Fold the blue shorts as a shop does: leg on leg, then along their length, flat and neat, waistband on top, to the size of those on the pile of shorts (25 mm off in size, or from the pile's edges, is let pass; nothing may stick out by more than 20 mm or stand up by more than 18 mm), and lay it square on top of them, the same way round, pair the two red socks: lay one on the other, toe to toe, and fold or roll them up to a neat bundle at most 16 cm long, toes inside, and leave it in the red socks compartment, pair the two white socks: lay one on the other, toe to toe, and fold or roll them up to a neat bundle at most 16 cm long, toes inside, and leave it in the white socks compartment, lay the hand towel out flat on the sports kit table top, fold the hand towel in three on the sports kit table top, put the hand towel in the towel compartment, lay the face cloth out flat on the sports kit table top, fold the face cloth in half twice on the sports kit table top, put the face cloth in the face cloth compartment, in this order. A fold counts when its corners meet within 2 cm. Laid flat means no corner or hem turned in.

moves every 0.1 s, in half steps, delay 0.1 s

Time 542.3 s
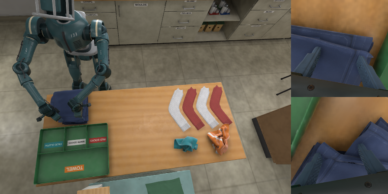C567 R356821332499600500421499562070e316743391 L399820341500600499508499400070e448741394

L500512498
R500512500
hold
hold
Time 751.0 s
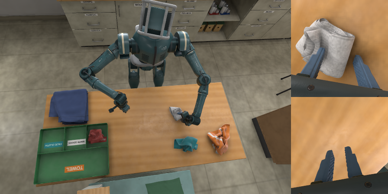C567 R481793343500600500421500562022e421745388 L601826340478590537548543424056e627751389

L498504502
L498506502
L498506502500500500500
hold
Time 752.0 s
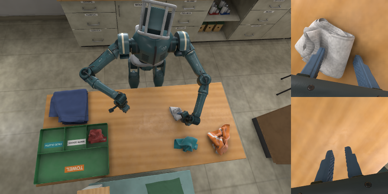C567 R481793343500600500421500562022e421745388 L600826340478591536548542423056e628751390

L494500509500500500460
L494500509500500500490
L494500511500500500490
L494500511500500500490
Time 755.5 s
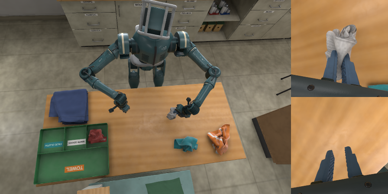C567 R481793343500600500421500562022e421745388 L581793339469594516584535458010e638734394

L473484476500472498500
L471486477499472496500e481482487
L469486475499474496500
L466484471499474496500
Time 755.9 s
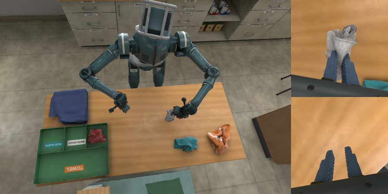C567 R481793343500600500421500562022e421746388 L576790334469594511591533473010e634732391

L466484471499472496500
L465486474499472496500
L465488474500472498500
L466488471500472498500
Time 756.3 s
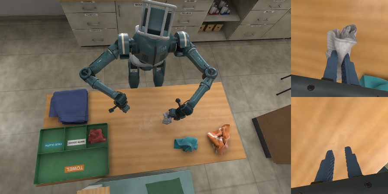C567 R481793343500600500421500562022e421746388 L568786328470595504595530494010e629729388

L466490470499472496500
L464492468499474496500
L466496470499476496500
L471500473500478498500
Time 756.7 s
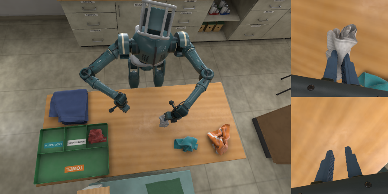C567 R481793343500600500421500562022e421746388 L560784322472596498595528512010e621727384

L476500478500482498500
L481500483500486498500
L488500490
hold
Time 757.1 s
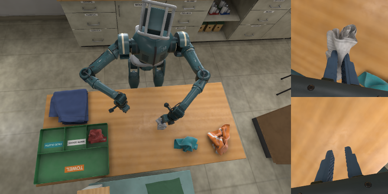C567 R481793343500600500421500562022e421746388 L555785318474596495593527524010e614726381

hold
hold
hold
hold
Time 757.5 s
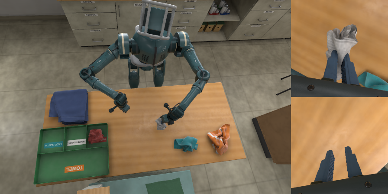C567 R481793343500600500421500562022e421746388 L555785318474596494593527524010e614726381

hold
hold
hold
hold
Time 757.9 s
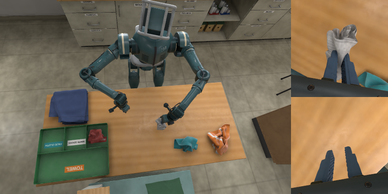C567 R481793343500600500421500562022e421746388 L555785318474596494594527523010e614726381

hold
hold
B500498500
B500495499
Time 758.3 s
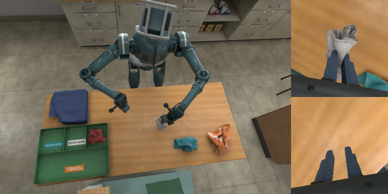C567 R481793343500600500421500562022e421746388 L555785318474596494594527523010e614726381

B501492499
B501490499
B501488499
B501486498
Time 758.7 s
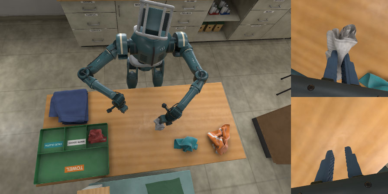C567 R477793342500600500422500562022e418746387 L551785317474596495594527523010e611726380

B501483498
B501481497
B501479497
B501477497
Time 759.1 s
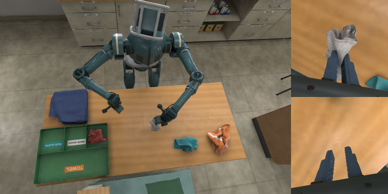C567 R469793341500600500422500563022e411746387 L543785315474596495594527522010e603726379

B501475497
B502472497
B502471496
B502470496
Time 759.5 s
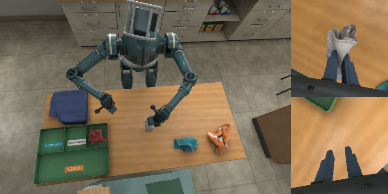C567 R457793340500600500423500563022e399746386 L531785313474596495594527522010e592726376

B502468496
B502466496
B502465496
B502464495
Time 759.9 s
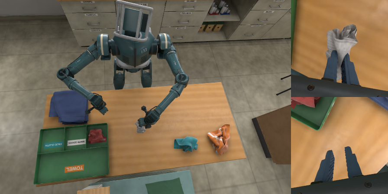C567 R442793338500600500423500564022e385746385 L515785311474596495594527520010e578726373

B502462495
B502461495
B502460495
B503460495
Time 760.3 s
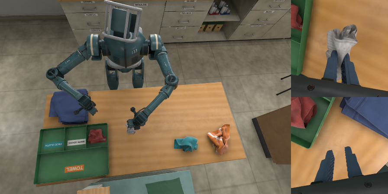C567 R424793337500600500424500565022e368746385 L497785308474596496594527519010e560726370

B503459495
B503459495
B502460495
B502459495
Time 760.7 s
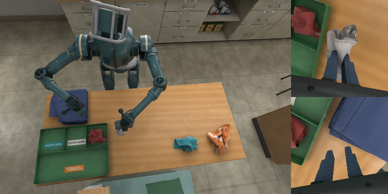C567 R405793335500600500425500566022e350746384 L478785306474596496595527518010e542726366

B502459495
B502459495
B503459495
B503459495
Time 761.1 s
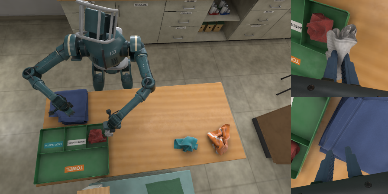C567 R386793335500600500426500568022e332746384 L458785304474596496595527516010e524726363

B502460495
B502461495
B502463495
B502464495
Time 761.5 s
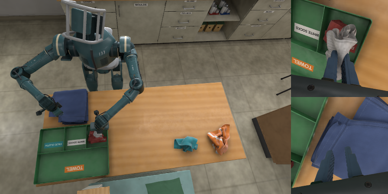C567 R368793334500600500427500569022e314746384 L439785302474596497595527515010e505726360

B502465496
B502466496
B502468496
B502470496
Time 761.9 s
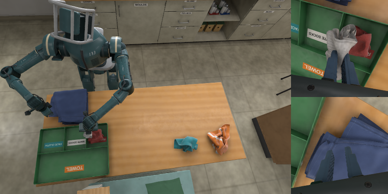C567 R351793333500600500428500570022e298746384 L422785301474596497595527514010e489726358

B502471496
B502473497
B502474497
B501476497
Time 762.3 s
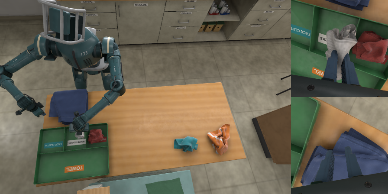C567 R338793333500600500429500570022e285746385 L409785300474596497596527513010e476726356

B501479497
B501482498
B501483498
B501485498
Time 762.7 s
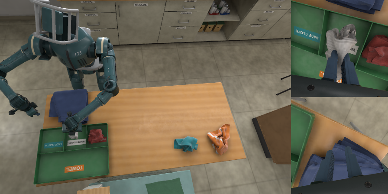C567 R329793333500600500429500571022e275746385 L399785299474596498596527512010e466726355

B501488498
B501491499
B500493499
B500495499
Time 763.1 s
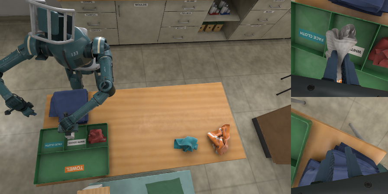C567 R323793333500600500430500571022e270746385 L394785299474596498596527512010e460726354

hold
hold
hold
hold
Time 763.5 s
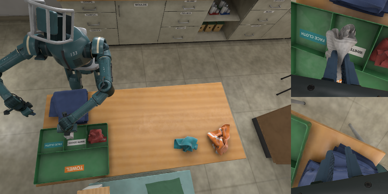C567 R322793333500600500430500571022e268746385 L393785299473596498596527511010e459726354

hold
hold
hold
hold
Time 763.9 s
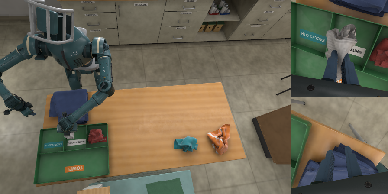C567 R322793333500600500430500571022e268746385 L393785299473596498596527511010e459726354

hold
hold
hold
hold
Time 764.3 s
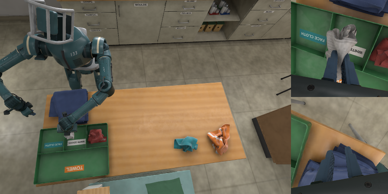C567 R322793333500600500430500571022e268746385 L393785299473596498596527511010e459726354

hold
hold
hold
hold
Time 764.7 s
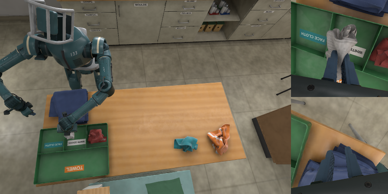C567 R322793333500600500430500571022e268746385 L393785299473596498596527511010e459726354

hold
hold
hold
hold
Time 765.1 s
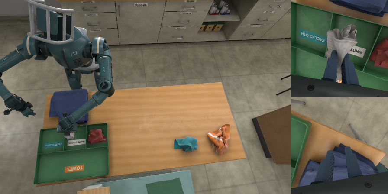C567 R322793333500600500430500571022e268746385 L393785299473596498596527511010e459726354

L492508496
L484516490499500498500
L479526486501500496500
L478532484
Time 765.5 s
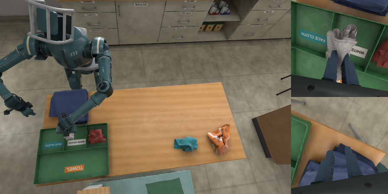C567 R322793333500600500430500571022e268746385 L390787297474597498596526511010e456727354

L481536487499498496500
L486538490
L488540489
L490542488
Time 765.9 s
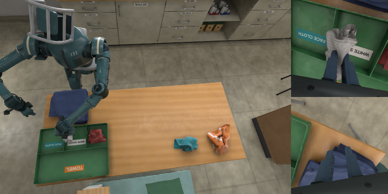C567 R322793333500600500430500571022e268746385 L387795295476597498596524512010e449731353

L491540492
L492542496
L497544499499500503500
L503548501500500506500
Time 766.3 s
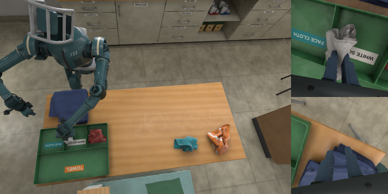C567 R322793333500600500430500571022e268746385 L385804293476597498596524512010e444737353

L511544501501500508500
L515544502499500509500
L522540504499498509500
L527536506499498511500
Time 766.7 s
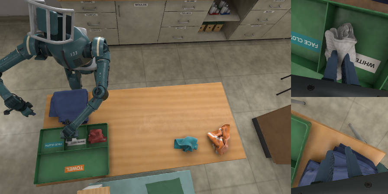C567 R322793333500600500430500571022e268746385 L387813294471596497595530511010e447743353

L531532505499500511500
L532530502499500509500
L530528501499500509500
L526524502500500506500
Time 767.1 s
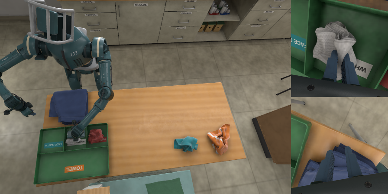C567 R322793333500600500430500571022e268746385 L393819294465593496593536511010e455748355

L520520504500500506500
L516516503
hold
L503504501500500500500
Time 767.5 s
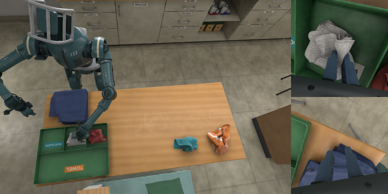C567 R322793333500600500430500571022e268746385 L398824295460592496591540511010e460751356

L500502500
hold
L502502499
L506502500501500496500
L511502501501498491500
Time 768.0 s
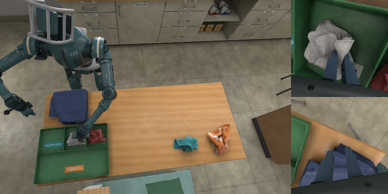C567 R322793333500600500430500571022e268746385 L398824295460592496591540511010e460751356

L511500501503498491500
L511500501503500491500
hold
hold
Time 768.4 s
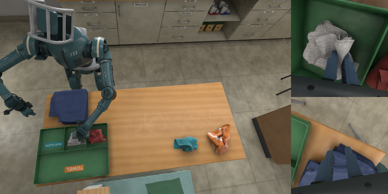C567 R322793333500600500430500571022e268746385 L400824295466594497593534511010e460750356

hold
hold
hold
L500502500499498498517
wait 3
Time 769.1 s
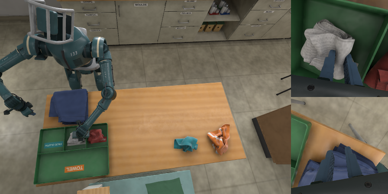C567 R322793333500600500430500571022e268746385 L400824295467594497594533512022e459749356

hold
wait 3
L498500501
hold
hold
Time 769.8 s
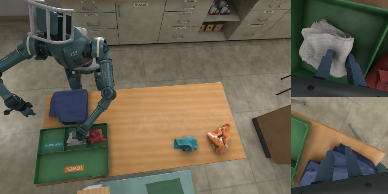C567 R322793333500600500430500571022e268746385 L400824295467594497594533512027e459749356

hold
L503494501502502493500
L507486502502502485500
L513478502502502480500
L518474503502502479500
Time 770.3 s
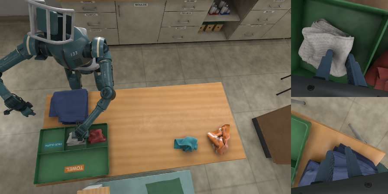C567 R322793333500600500430500571022e268746385 L401823295470595497595530512027e458747355

L517472501501500483500
L513472500502500487500
L508472499503500489500
L501468497501500491500
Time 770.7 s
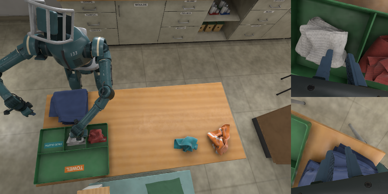C567 R322793333500600500430500571022e268746385 L404817296484599499598516511027e456742354

L497466499500500494500
L496466499500500494500
L493468498500500494500
L491468497501500496500
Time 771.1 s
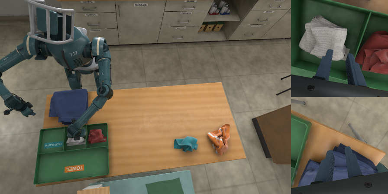C567 R322793333500600500430500571022e268746385 L404810295490599499599510511027e455737353

L486472496501500496500
L480476496501500496500
L476478497
L476480497501500497500
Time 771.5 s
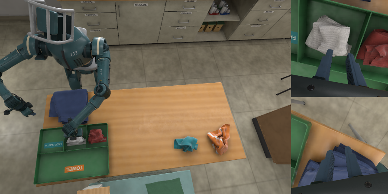C567 R322793333500600500430500571022e268746385 L401804295493600499599507511027e450734353

L480486496
L484490497501500497500
hold
L497498499
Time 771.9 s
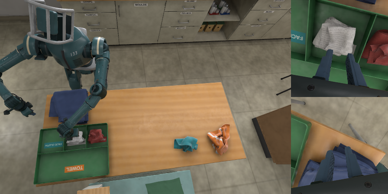C567 R322793333500600500430500571022e268746385 L397800294495600500599505511027e445733353

hold
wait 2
B500501500
B500503501
B499507502
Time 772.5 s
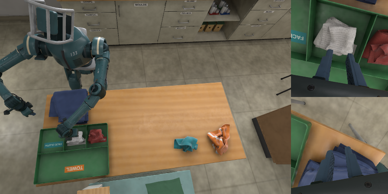C567 R322793333500600500430500571022e268746385 L396800294495600500599505511027e444733353

B499510503
B498512504
B498514505
B498517506
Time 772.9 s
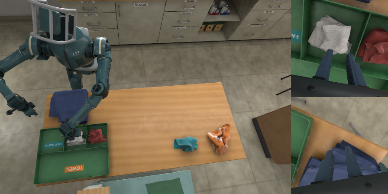C567 R327793333500600500429500571022e273746385 L401800294495600500599505512027e449733354

B498520506
B497522507
B497524508
B497527509
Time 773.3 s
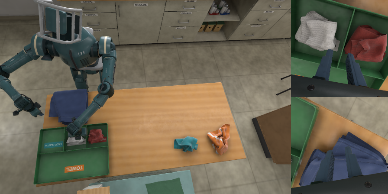C567 R337793333500600500428500569022e282746384 L412800295495600500599505514027e458733356

B497529509
B496530509
B496532510
B496534511
